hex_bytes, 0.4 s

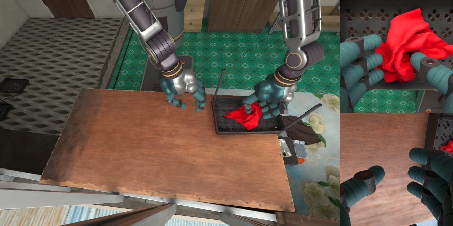R 64 667 416, 32 95 -5, 95 -32 0, 44, tips 0 -37 232, 37 35 234, 0 35 234, -37 35 234. L 417 726 405, 1 100 0, -100 1 0, 51, tips 0 41 232, 37 -38 235, 0 -38 235, -37 -38 235. Camera 803, -5 88 48, 100 5 0

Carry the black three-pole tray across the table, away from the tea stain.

7FB82481B800800800C838008008008008008008008008008008008007FF7D97887E37EC7FDBE9800800800800800800800800800800800800
